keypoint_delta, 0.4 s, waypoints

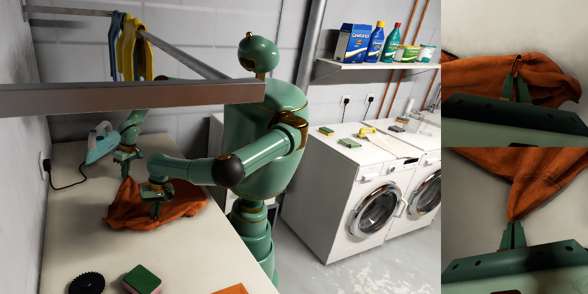R -360 713 1110, -12 99 -5, -41 -10 -91, 3. L -180 718 860, -9 99 -4, -92 -10 -38, 8. Base. Camera 1638, 4 44 90, 100 -9 0

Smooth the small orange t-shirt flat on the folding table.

R500500500498500496502501504 L494501497507500503494498498 B500500500
